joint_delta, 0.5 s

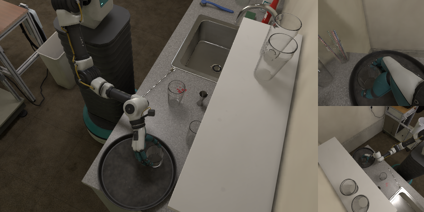R joints 19 25 78 -17 -58 110, 575 -512 84, 70 0 -71, 0 -100 0, 75, tips 15 2 125, 21 93 125, 4 92 125, -13 87 122, -28 90 109. Torso joints 454. Camera 706 -867 1079, -18 50 -85, 91 41 5

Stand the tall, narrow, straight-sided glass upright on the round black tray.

R499500501500500500520t500485498i500513499m500515500r500519500l500514493
